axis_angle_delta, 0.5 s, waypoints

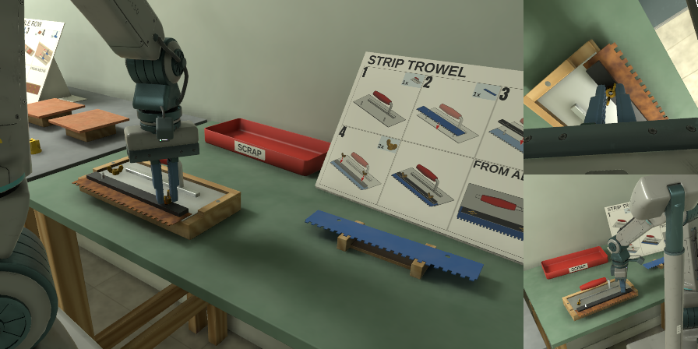R 376 131 61, 0 -1 -100, -89 46 0, 12. Base. Camera -32 -436 396, 69 60 -40, 66 -75 1

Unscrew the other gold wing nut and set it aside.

position: 0.0 0.1 0.0; rotation: 0.00 0.01 1.00 58.0; gripper: 4.2
base: 0.0 0.0 0.0
